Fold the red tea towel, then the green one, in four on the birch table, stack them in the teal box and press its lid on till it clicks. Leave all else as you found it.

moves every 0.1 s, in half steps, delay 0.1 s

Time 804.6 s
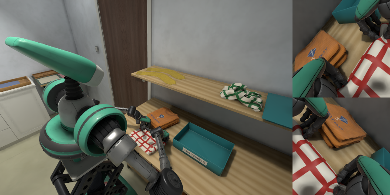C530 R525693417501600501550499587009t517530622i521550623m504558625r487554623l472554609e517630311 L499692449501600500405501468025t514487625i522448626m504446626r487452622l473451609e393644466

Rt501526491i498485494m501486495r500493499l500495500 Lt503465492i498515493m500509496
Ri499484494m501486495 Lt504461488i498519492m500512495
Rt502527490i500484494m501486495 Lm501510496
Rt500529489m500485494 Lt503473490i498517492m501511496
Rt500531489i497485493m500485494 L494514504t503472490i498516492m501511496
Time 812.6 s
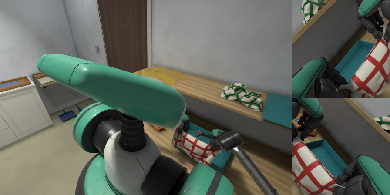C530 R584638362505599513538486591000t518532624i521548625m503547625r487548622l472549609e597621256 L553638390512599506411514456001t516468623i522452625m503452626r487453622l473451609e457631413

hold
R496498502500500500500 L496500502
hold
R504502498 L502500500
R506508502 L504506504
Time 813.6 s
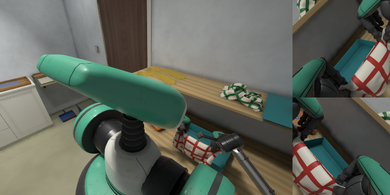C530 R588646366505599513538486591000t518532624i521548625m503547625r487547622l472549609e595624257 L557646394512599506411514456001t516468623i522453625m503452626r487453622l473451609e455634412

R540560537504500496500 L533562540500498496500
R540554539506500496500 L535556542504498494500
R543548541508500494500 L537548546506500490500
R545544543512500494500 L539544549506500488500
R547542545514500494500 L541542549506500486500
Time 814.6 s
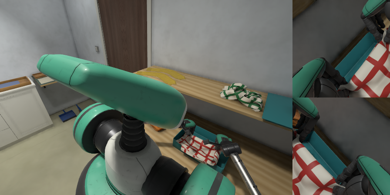C530 R610671389511596527536471589000t518532624i521548625m503547625r487547622l472549609e590637270 L579671418526596513415529457001t516468623i522452625m503452626r487453622l473451609e460639407

R536532536 L534534538502500498500
R534532534 L532532536
R532532530 L528532532
R526532526500502498500 L522532526500500500500
R520532518498502500500 L516532520500500502500
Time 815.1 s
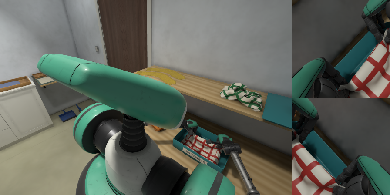C530 R618680398511595528536470588000t518532624i521548625m503547625r487547622l472549609e589639281 L587681427527595513415530457001t516468623i522452625m503452626r487453622l473451609e468639405

R512530510496500500500 L510530514500500504500
R506526506496500500500 L504526506500500504500
R504522502496500500500 L500522502498500504500
R502514500496500500500 L500516502
R502508498 L500510502500500502500
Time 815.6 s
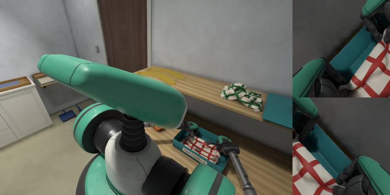C530 R620688400510596525536473589000t518532624i521548625m503547625r487547622l472549609e588639285 L589688429524596511414526457001t516468623i522452625m503452626r487453622l473451609e472639403

hold
hold
Rt501531487 Lt503471489
Rt500527490i498486494m501495497r500502500l500503501 Lt502475491i498513494m502507495r500497500l499498501
Rt499511496i499502499m500509500r499510501l498512501 Lt500490497i499497500m501492500r500490500l498489502
Rt498493500i500517501m500521500r499520500l499519501 Lt499507500i500483501m500481499r499481501l498482501
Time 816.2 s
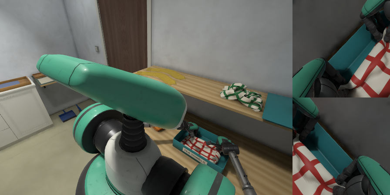C530 R620688400510596524536474589001t517533624i521549625m503547625r487549622l472550610e588639285 L589688429523597511413526457002t516467624i519451625m503450626r487451622l472450609e472639403

Rt498488500i500521501m501523500r500521500l500520500 Lt499512501i502480501m500479499r500481500l500480500
Rt498484501i500521499m501516500l501512499 Lt499515502i501481500m501483499r501488499l501488499
R498500502500500502500t499492501m501508500r501508499l501507499 Lt500512501i501489499m501492500r501492499l501492499
Ri500505499l501504499 Lt500510500i500496499l501495499
R498498500500500500500m500501500 Lm500501500
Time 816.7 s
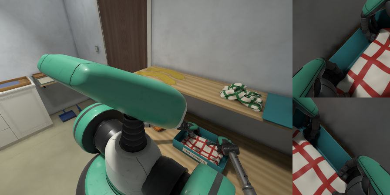C530 R621689400510597524537474589037t515521624i521573625m504572625r487572622l472572610e588639285 L589689429523597511413526457036t515478624i521428625m504427625r488429622l472428609e472639403

R500498500i500499500 Lt501506500m500501500
Lr500499500
Lt501504501
Lt501503501
Lt501502501
hold
Lt501501501
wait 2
Lt500501501
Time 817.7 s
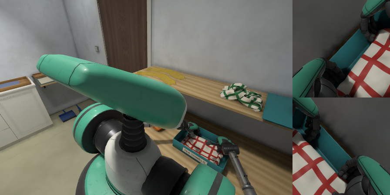C530 R621689400510597524537474589037t515521625i521572625m504573625r487573621l472574609e588639285 L589688429523597511413526457038t515480625i521427625m504428625r488427622l473425609e472639403

R500498500 L500502498
R498496498 L498498498t501500500
R498488496 L496492496500500498500t501500500
R496480494502500500500e508492488 L496482494e490496508
R492470492504500498500 L492470492502500496500t500499500e486494512
R488462488504500498500 L488460490t500499499
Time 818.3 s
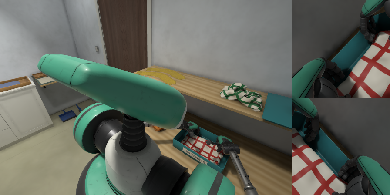C530 R620684399511596525537473589037t515521625i521572625m504573625r487573621l472574609e589638282 L588685428525596512414528457037t516480625i521427625m504428625r488427622l473425609e470639405

R482458482 L484458482502500496500
R478456476502500498500 L478456476
R472456470 L472456470
R466456464502500500500 L466456464500500498500
R465456458 L461456459500500500500
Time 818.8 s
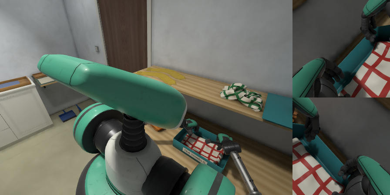C530 R613673392512595528536470588036t515521625i521572625m504573625r487573621l472574609e591637273 L582673421527595513415530458037t516479624i521427625m504428625r488427622l473425609e462639407

R461456453 L457456457
R459458447496500502500 L453456455498500506500
R459458441490500504500 L445456453496500508500
R457458435488500506500 L439458451494500510500e466482516
R455460429486498506500 L433460451492500514500
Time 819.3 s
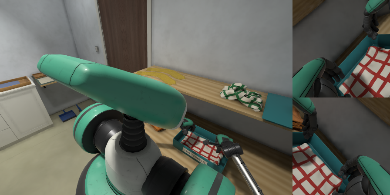C530 R602661377510597523537475589036t515521625i521572625m504573625r487573621l472574609e592631260 L568661409523597511414526457037t516479624i521427625m504428625r488427622l473425609e452637410

R455458425484498506500e515448450 L431458449492500516500
R455460425484500508500 L431458449492502516500
R459462431486500508500 L435462453494502516500
R463468440486500506500 L443466459494500514500
R471474454490500504500 L456474467494500510500
